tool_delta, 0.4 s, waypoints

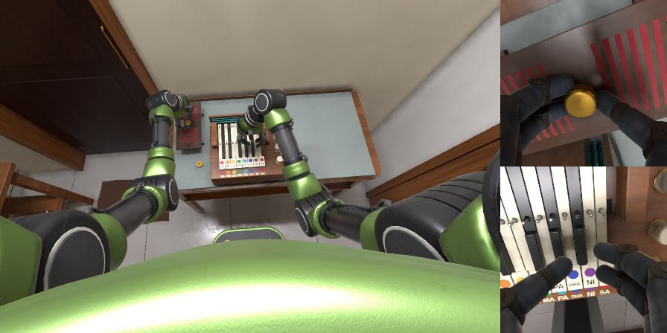R 11 765 396, 10 99 -5, 99 -9 8, 19, tips 0 -19 145, 12 17 147, -12 18 147. L -279 853 545, 0 100 0, 35 0 94, 18, tips 0 18 144, 12 -17 146, -12 -18 146. Base. Camera 940, 0 93 36, 100 0 0

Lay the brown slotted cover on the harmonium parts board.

R501499516501500500501t500500500i500500500m500500501 L500500515500500500486t500484494i500515494m500517493 B500500500
